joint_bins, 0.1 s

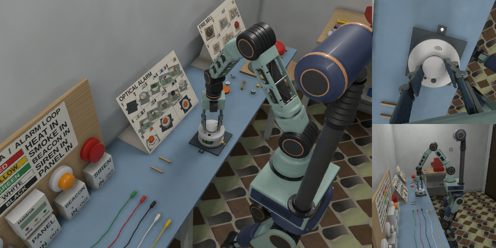R joints -5 30 -19 120 17 33 26, 433 -81 892, -1 0 -100, -79 -62 1, 51. Torso joints 379. Base. Camera -182 864 2046, 44 -54 -71, -78 -62 -1

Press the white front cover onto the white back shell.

128 128 128 128 128 128 129 78 128 128 128 128
